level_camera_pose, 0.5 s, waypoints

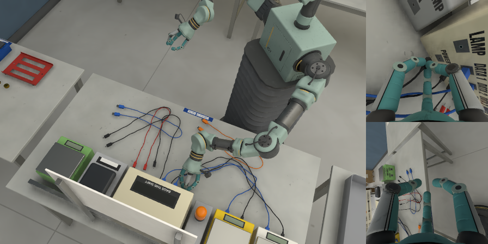R -10 1146 1181, -70 67 -24, 64 74 22, 27, tips 0 -21 146, 19 11 147, -18 11 147. L 75 1322 453, -25 71 -66, -24 -71 -66, 4, tips 0 5 144, 12 -4 145, -11 -5 145. Base. Camera 1369, 4 85 52, 100 -5 0
R498786545430567476564574522027t500500500i500500500m500500500 L519831363475571434476429434004t500500500i500500500m500500500 B500500500

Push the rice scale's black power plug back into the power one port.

R498787545430567476564574522027 L516830364446555436501425434001t500489493i479509486m520509487
